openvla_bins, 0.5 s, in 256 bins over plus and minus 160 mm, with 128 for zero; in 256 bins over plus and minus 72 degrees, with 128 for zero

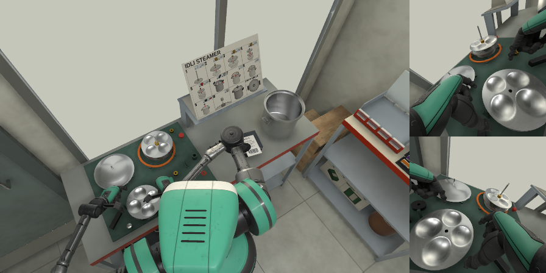R -211 258 1219, -24 59 77, -33 -80 50, 61, tips 15 -5 124, 15 98 126, 6 43 74, -10 40 66, -22 39 59. L -375 292 1216, 26 50 82, 1 85 -52, 61, tips 15 5 125, 15 -98 125, 7 -43 74, -10 -40 66, -21 -39 59. Base. Camera 1252, 0 -54 -84

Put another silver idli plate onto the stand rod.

128 133 135 128 128 128 162 128 128 128 128 128 128 128 128 128 128 128 128 128 128 128 128 128 128 128 128 128 161 128 128 128 128 128 128 128 128 128 128 128 128 128 128 128 128 128 128
